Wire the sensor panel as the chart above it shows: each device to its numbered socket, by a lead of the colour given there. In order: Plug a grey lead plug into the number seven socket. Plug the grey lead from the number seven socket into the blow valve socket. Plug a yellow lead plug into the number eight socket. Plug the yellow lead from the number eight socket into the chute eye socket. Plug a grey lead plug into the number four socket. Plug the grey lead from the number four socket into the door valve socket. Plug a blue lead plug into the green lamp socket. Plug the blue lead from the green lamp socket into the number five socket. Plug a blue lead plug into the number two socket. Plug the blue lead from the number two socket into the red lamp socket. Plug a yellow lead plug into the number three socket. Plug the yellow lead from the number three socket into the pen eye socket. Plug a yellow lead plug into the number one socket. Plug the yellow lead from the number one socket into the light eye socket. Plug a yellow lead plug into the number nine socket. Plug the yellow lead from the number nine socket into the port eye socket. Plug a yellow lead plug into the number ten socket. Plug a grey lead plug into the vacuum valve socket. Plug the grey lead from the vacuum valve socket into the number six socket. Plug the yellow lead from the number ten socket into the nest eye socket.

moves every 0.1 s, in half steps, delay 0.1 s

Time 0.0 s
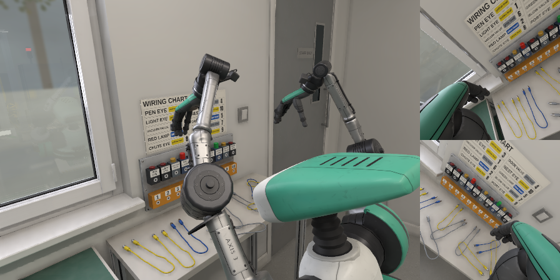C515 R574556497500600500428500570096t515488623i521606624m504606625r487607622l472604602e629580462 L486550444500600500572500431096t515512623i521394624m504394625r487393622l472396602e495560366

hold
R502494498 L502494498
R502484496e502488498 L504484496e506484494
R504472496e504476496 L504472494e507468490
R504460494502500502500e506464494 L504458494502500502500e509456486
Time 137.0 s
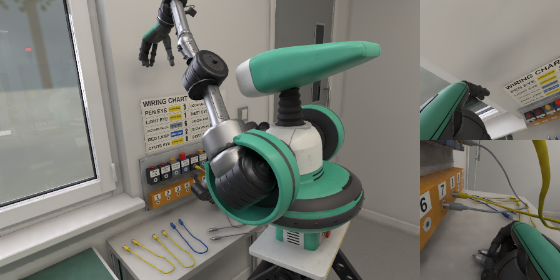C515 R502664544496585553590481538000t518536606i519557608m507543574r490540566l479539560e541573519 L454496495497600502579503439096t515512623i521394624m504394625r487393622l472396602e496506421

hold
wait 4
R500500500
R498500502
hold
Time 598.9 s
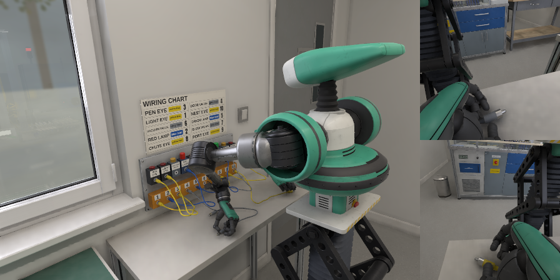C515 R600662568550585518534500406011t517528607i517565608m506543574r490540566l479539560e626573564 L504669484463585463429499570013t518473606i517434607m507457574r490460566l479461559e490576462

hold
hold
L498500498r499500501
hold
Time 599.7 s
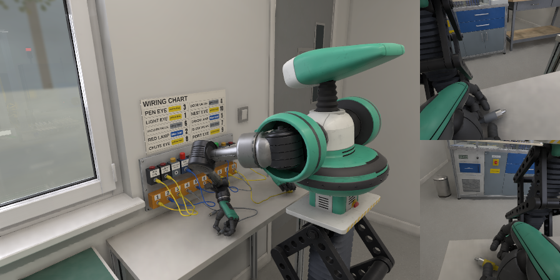C515 R600662568550585518534500406011t517528607i517565608m506543574r490540566l479539560e626573564 L503669484463585463429500571013t518473606i518434608m507457574r490460566l479461559e490575463

Lt500495500i500505500
hold
Li501505500
Lt500498500i501505500
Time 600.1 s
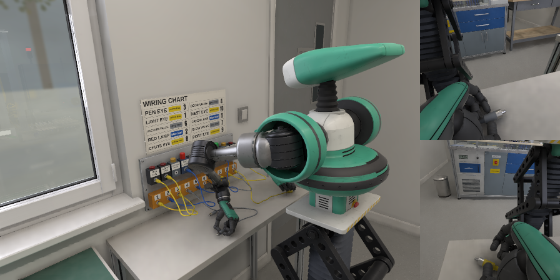C515 R600662568550584518534500406011t517528607i517565608m506543574r490540566l479539560e626573564 L503669484463585463429500571007t518469606i518438608m507457574r490460566l479461559e490575463

Lt500498500i501505500
Lt500498500i500505500
Lt500500499i500501499
Lt500496498i500504498m500500499r500500498l500499499
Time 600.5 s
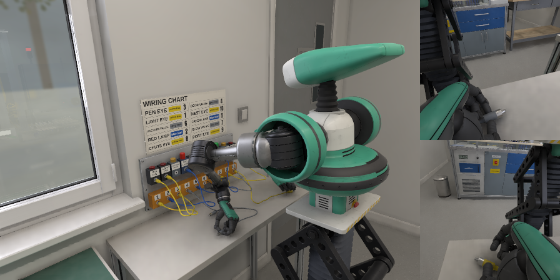C515 R600662568550585518534500406011t517528607i517565608m506543574r490540566l479539560e626573564 L503669484463585463429500571003t518468607i518442608m507457574r491460566l479461559e490575463

Lt500493497i501507496m500500497r500500497l500500497
Lt501493497l501500497
Rt500502500i500498500 Lt500495498i501506498m500500497r500500497l501500497
R498496498t501505500i501495500 Lt501497499i501504499m500500497r500500497l501499497
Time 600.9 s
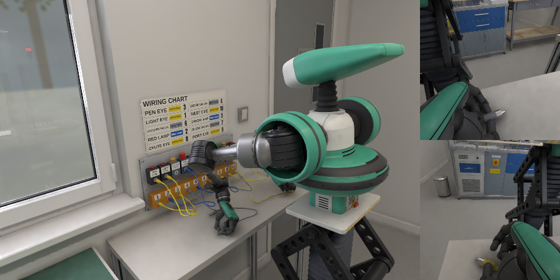C515 R599662568550584518534500406011t517528607i517565608m506543574r490540566l479539560e626573564 L503669484463585463429500571002t518467606i518443607m507457571r491460564l479461557e490575463

R494492496500502502500 L500498500m500500497
R490486491500504502500i500495500 L500496498t500496498i501505498m500500497r499500497l500500498
R491482489500504504500t500502500i500495500 L500496498m500500497r499500497l500500498
R487476487498506504500i500495500 L500494500
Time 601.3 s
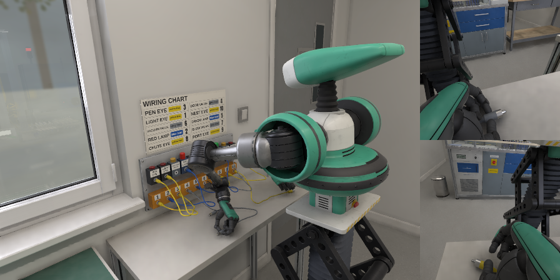C515 R598660566550585517533500405004t518533607i518560608m506543574r490540566l479539560e627572564 L503669484463585463429500571002t518466606i519442608m507456567r490460560l479460554e490575463

R485472485498508506500t500502500 L500494500m500500497r500499498l500499499
R481470483498508506500t499503500 L498492500
R477470481498510506500t500503500i500499500 L498490498
R475474479498510508500t500499500 L498490498m500499499r500499499l500499499
